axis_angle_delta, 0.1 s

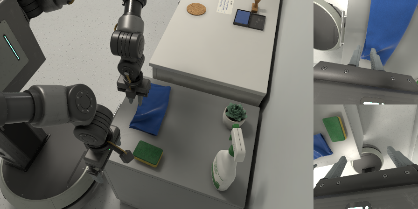R 511 -96 178, 0 0 -100, 0 -100 0, 110. L 473 188 78, 0 0 -100, 100 7 0, 26. Camera 740 -319 886, -19 53 -83, 94 34 0

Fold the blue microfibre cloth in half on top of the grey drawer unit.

right position: 0.0 0.0 0.0
left position: -0.4 5.5 0.2; rotation: 0.42 0.16 -0.90 1.1
